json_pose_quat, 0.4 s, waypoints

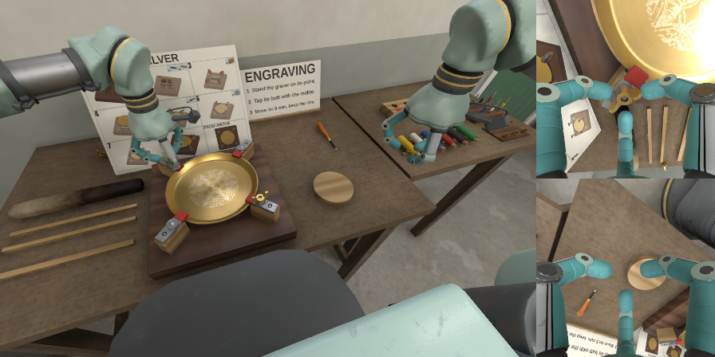R 350 -420 963, 0 0 -100, -6 100 0, 36, tips 0 -26 132, 23 13 133, -22 13 132. L 554 94 903, 0 0 -100, -92 -38 0, 36, tips 0 27 133, 22 -13 132, -22 -13 132. Base. Head -17 49. Camera 100 -25 1288, 63 -19 -75, -30 -95 0
{"right": {"position": [0.350, -0.420, 0.963], "rotation": [0.000, -0.029, 1.000, 0.002], "gripper": 0.036, "thumb": [0.000, -0.026, 0.132], "index": [0.023, 0.013, 0.133], "middle": [-0.022, 0.013, 0.132]}, "left": {"position": [0.554, 0.094, 0.903], "rotation": [0.000, -0.831, 0.556, 0.002], "gripper": 0.036, "thumb": [0.000, 0.027, 0.133], "index": [0.022, -0.013, 0.132], "middle": [-0.022, -0.013, 0.132]}, "base": [0.000, 0.000, 0.000], "head": [-0.302, 0.851]}

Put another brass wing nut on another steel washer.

{"right": {"position": [0.350, -0.421, 0.963]}, "left": {"position": [0.545, 0.132, 0.940], "rotation": [0.001, -0.951, 0.308, 0.003], "thumb": [0.000, 0.027, 0.132], "index": [0.023, -0.013, 0.132]}, "head": [-0.300, 0.851]}
